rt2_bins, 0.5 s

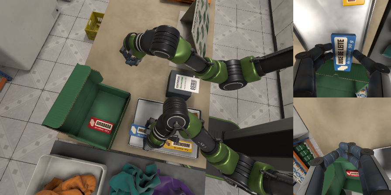R 722 -146 169, 29 -8 -95, -92 24 -30, 0, tips 0 -1 143, 12 2 144, -12 1 145. L 570 117 79, 23 -12 -97, 8 99 -10, 43, tips 0 32 145, 12 -29 146, -12 -27 146. Base. Camera 590 201 727, 3 -34 -94, -97 -24 5

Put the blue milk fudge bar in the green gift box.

0 128 128 128 128 128 128 255 128 128 128 128 128 128 128 128 128 187 133 157 131 129 123 198 128 128 128 128 128 128 128 128 128 128 128 128
